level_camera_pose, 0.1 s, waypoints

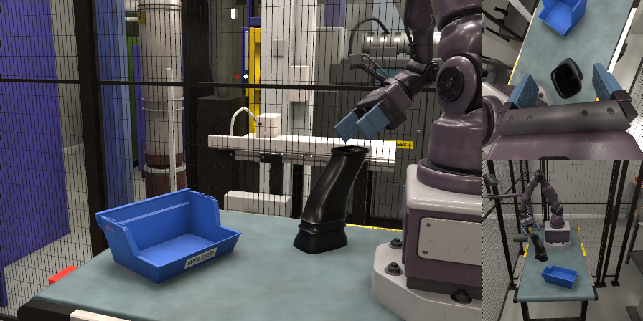R 216 133 857, -76 60 -26, -16 22 96, 94. Camera 1186, 0 22 98, 100 0 0
R554533464424560474484522596094

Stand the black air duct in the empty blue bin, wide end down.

R551542462424560474484522596094
